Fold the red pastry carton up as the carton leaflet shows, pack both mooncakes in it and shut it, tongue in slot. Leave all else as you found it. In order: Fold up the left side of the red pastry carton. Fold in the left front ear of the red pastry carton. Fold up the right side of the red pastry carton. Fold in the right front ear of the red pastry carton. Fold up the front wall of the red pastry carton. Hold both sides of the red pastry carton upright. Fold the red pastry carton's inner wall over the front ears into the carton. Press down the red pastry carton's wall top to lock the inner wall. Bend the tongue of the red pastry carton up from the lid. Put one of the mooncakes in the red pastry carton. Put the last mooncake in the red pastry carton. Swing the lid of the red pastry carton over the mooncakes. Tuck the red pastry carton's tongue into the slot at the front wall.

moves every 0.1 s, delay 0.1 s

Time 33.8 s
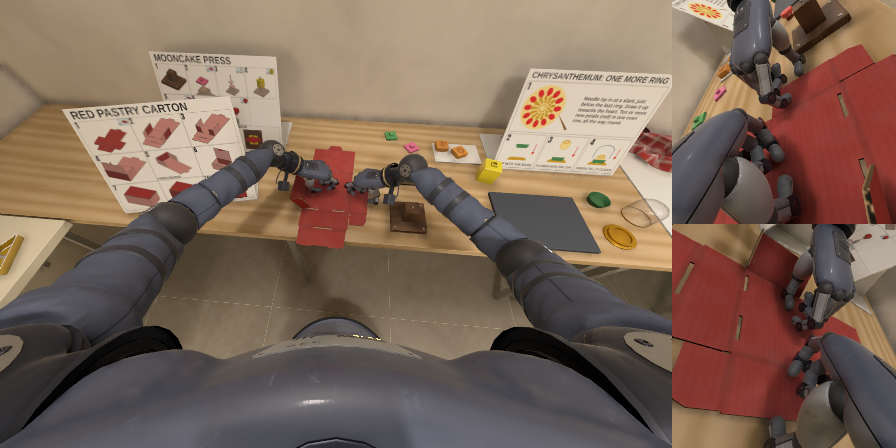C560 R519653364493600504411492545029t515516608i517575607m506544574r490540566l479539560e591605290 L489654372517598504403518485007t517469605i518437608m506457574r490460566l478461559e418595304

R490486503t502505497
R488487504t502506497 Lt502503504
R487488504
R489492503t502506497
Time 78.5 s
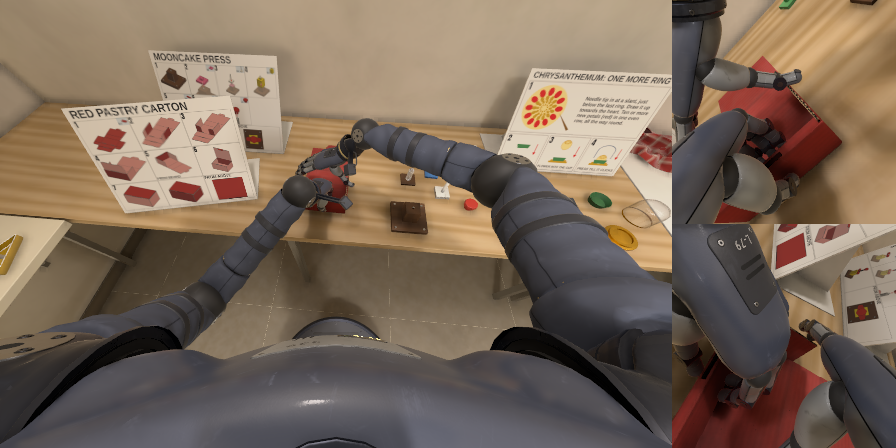C560 R490642370499600500402499522096t515463606i526640600m504645609r483642601l469624585e571576316 L489646350500600500474500404022t516462623i521424625m504427625r487428622l473427609e429623272

Lt501498500i500502499
Lt500495498i500507499m500504499r500503499l499502500
R501502499 L500500499500498500500t502481492i500514498m500507498
Lt504469483i499520496m500510497
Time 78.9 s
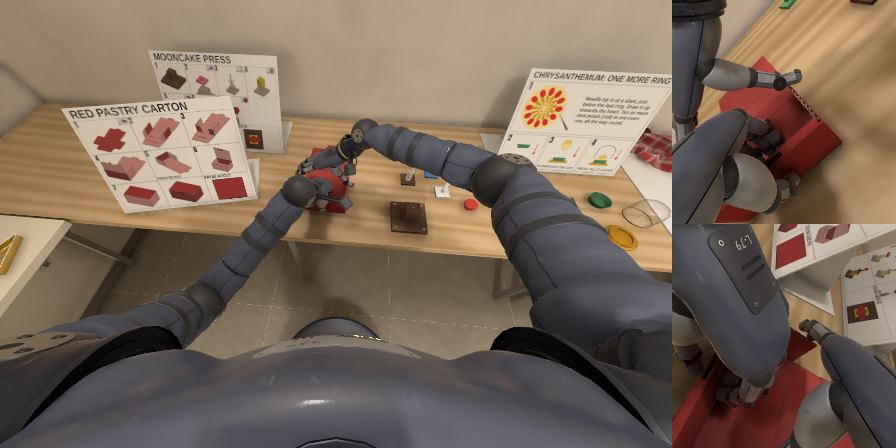C560 R490642370499600500402499522096t515463606i526640600m504645609r483642601l469624585e571577316 L489646350500600500474500404020t516462623i521426625m504429625r487428622l473427609e429623272

R501503500 Lt503477488i499513497m500506498l500501500
Lt503483492i500511497m500506498r500503500l500503500
Lt504482491i500513496m500507498
Rm499500501 Lt505479488i500516495m500508497
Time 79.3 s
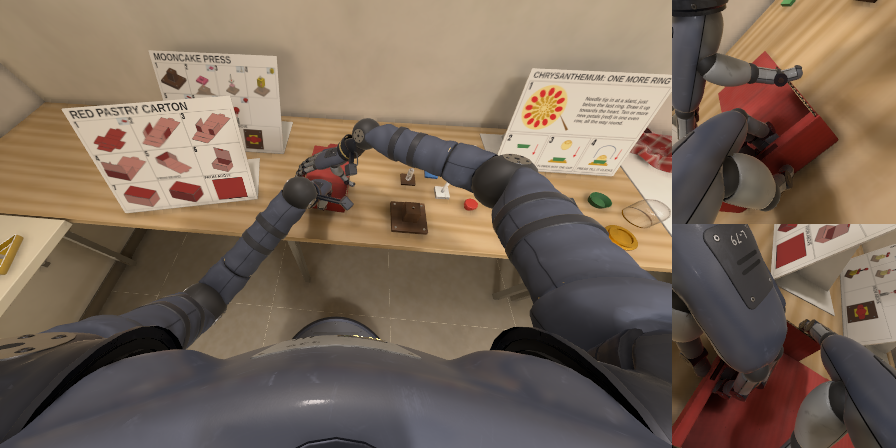C560 R491642371499600500402499521096t514463606i526640600m504645609r483642601l469624585e572577316 L489646350500600500475500403004t515453619i521433625m504434624r487432621l472430609e429624272

hold
Rm499499502 Lt505477487i499517494m500509497r500502500l500502500
hold
Rm500497503
Rm501497502 Lm501510497r500501500l500501500
